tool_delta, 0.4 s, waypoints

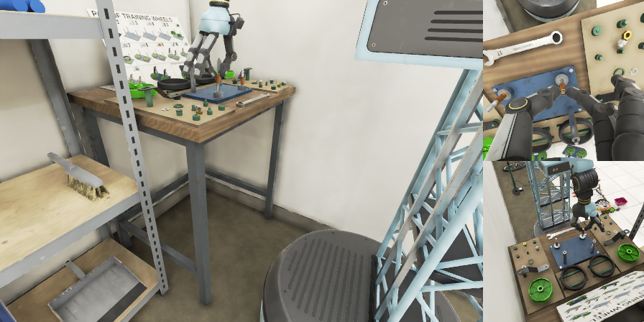R -75 113 812, -4 100 -3, -75 -5 -66, 9, tips 0 -18 175, 30 95 176, 0 14 178, -30 100 175. Base. Camera 1012, 2 49 87, 100 -3 0

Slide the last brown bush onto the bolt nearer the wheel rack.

R500500500500500500501t500499500i500500500m500501500r500500500
